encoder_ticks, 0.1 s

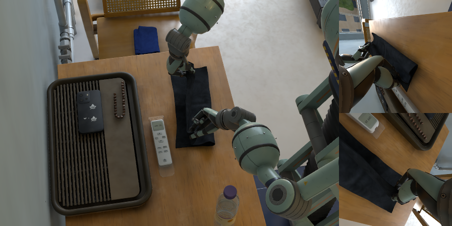R joints 56 53 -85 89 62 -79 45, 438 -353 47, -66 -14 -74, 75 -17 -64, 0, tips 14 39 125, 23 49 125, 7 51 126, -10 43 56. L joints 46 11 -93 92 4 -54 -18, 472 -107 42, 78 14 -62, 10 94 34, 0, tips 16 -41 125, 25 -52 126, 7 -49 127, -10 -43 56. Torso joints 483. Camera 691 818 1578, -8 -55 -83, -99 15 0
2686,2649,1080,3065,2750,1151,2557,0,14,39,125,23,49,125,7,51,126,-10,43,56,2566,2174,985,3095,2092,1437,1842,0,16,-41,125,25,-52,126,7,-49,127,-10,-43,56,483

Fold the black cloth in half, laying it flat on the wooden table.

2678,2631,1078,3030,2754,1155,2547,0,20,77,105,18,31,117,4,32,114,-10,43,56,2558,2170,984,3074,2084,1454,1844,0,20,-79,105,19,-34,117,4,-30,115,-10,-43,56,483
